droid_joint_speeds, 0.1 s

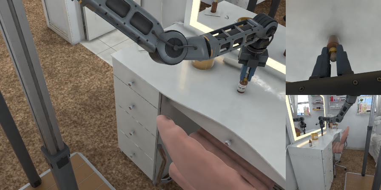R joints -123 -47 134 60 32 -95 128, 833 -381 383, 0 0 -100, 55 -83 0, 17. Torso joints 476. Camera -60 -716 1097, 51 52 -69, 72 -69 2

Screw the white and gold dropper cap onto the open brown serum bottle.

[0.00, 0.02, 0.01, 0.01, -0.03, 0.00, 0.13, 0.89, 0.000]
